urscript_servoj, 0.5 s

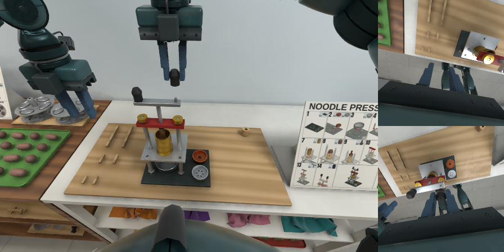R joints 117 11 -88 76 -65 103 -104, 448 -5 386, 0 0 -100, -14 -99 0, 24. L joints 120 49 -105 104 110 -93 44, 439 225 302, 1 0 -100, -15 -99 0, 36. Torso joints 405. Base. Camera 112 -7 538, 73 -7 -68, -9 -100 0
servoj([2.0445, 0.1932, -1.5427, 1.3274, -1.1360, 1.7903, -1.8141]) # right
rq_move(200) # right
servoj([2.1025, 0.8608, -1.8382, 1.8121, 1.9267, -1.6232, 0.7696]) # left
rq_move(172) # left
set_torso([0.405])
set_base([0.000, 0.000, 0.0000])

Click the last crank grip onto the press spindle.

servoj([2.0008, 0.2112, -1.5591, 1.3931, -1.1660, 1.7405, -1.7851]) # right
rq_move(223) # right
servoj([2.1028, 0.8618, -1.8381, 1.8132, 1.9265, -1.6229, 0.7698]) # left
